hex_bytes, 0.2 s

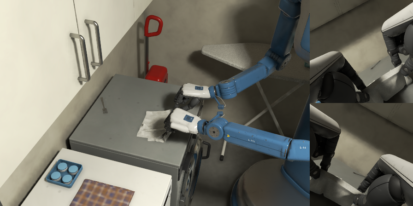R 109 1111 1282, -56 83 -1, -81 -55 18, 0, tips 21 53 178, 24 73 178, 9 64 89, -14 62 79, -31 60 72. L 71 1111 1157, -46 82 35, 76 56 -33, 0, tips 21 -53 178, 24 -74 179, 9 -64 89, -14 -61 79, -31 -60 71. Camera 2044, 0 64 77, 100 0 0

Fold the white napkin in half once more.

8087298487D67FB7F9FFB8008008008008008008008008008008008008008008007FE8DC84D8467FE811FEF800800800800800800800800800800800800800800800
